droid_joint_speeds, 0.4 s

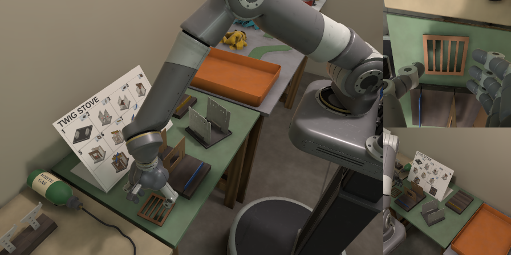R joints -33 54 19 94 -38 43 51, 465 422 71, 1 -1 -100, 100 8 1, 75, tips 0 -51 176, 30 48 178, 0 48 178, -30 48 178. Torso joints 896. Base. Camera 118 760 810, 38 -63 -68, -86 -51 -1

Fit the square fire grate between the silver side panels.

[-0.03, 0.09, -0.03, -0.04, 0.00, -0.07, 0.04, 0.50, 0.000, 0.000, 0.000, 0.000, 0.000, 0.000, 0.000, 0.000, 0.000, 0.000, 0.000, 0.000, 0.000, 0.000, 0.000, 0.000]
